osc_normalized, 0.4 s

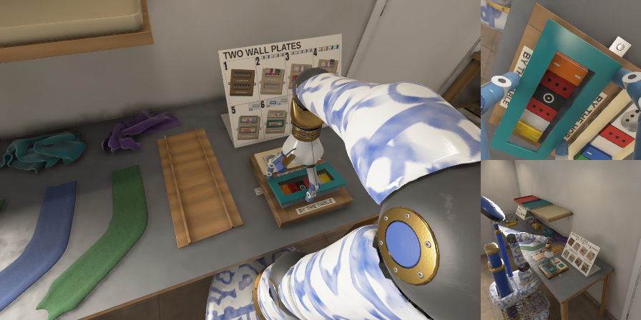R 282 -105 70, -13 -3 -99, 99 3 -13, 118, tips 0 -60 147, 60 37 147, -61 37 147. Base. Head -16 50. Camera 14 130 535, 62 -18 -77, -28 -96 0

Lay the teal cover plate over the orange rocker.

[-0.002, -0.008, -0.005, 0.001, 0.008, 0.002, -0.46, 0.000, 0.000, 0.000, 0.000, 0.000, 0.000, 0.000, 0.000, 0.000, 0.000, 0.000, 0.000, 0.000, 0.000]
